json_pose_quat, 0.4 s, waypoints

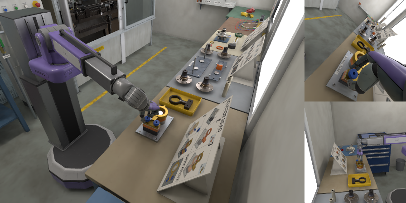R 674 -38 953, 1 -1 -100, 5 100 -1, 37, tips 15 21 122, 24 74 123, 6 74 123, -8 31 78, -18 32 70. Camera 1012 -617 1594, -37 69 -62, 86 50 4
{"arm": {"position": [0.674, -0.038, 0.953], "rotation": [0.006, 0.025, 1.000, -0.006], "gripper": 0.037, "thumb": [0.015, 0.021, 0.122], "index": [0.024, 0.074, 0.123], "middle": [0.006, 0.074, 0.123], "ring": [-0.008, 0.031, 0.078], "little": [-0.018, 0.032, 0.070]}}

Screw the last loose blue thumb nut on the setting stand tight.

{"arm": {"position": [0.675, -0.039, 0.954], "rotation": [0.009, -0.388, 0.922, -0.008], "thumb": [0.015, 0.022, 0.122], "little": [-0.018, 0.033, 0.070]}}
